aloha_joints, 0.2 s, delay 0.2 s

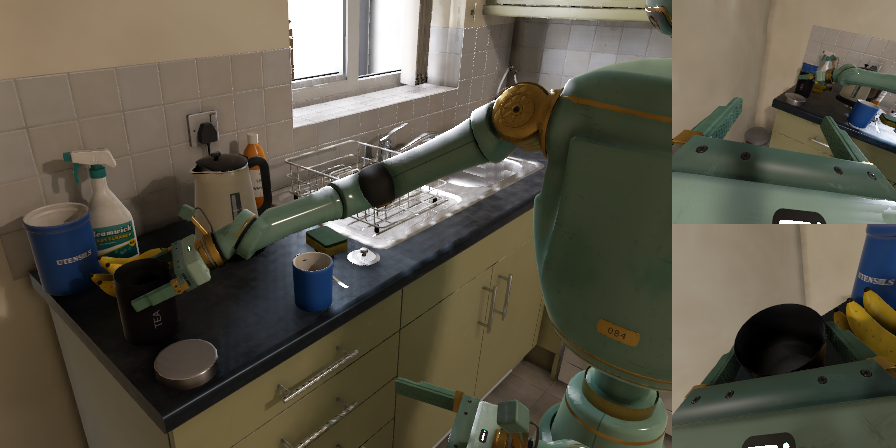R joints 29 54 -19 63 18 -25 -126, 603 -655 99, 84 -42 -34, -45 -89 0, 110. L joints 65 14 -93 68 -139 -25 -144, 551 -125 121, 34 -94 0, -94 -34 0, 110. Torso joints 405. Camera 917 150 592, -64 -64 -43, -70 71 0
[1.140, 0.238, -1.615, 1.184, -2.425, -0.439, -2.505, 1.00, 0.510, 0.939, -0.327, 1.108, 0.315, -0.429, -2.199, 1.00, 0.405]

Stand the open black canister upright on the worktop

[1.141, 0.240, -1.614, 1.189, -2.425, -0.435, -2.507, 1.00, 0.419, 0.991, -0.257, 1.254, 0.370, -0.529, -2.162, 1.00, 0.404]
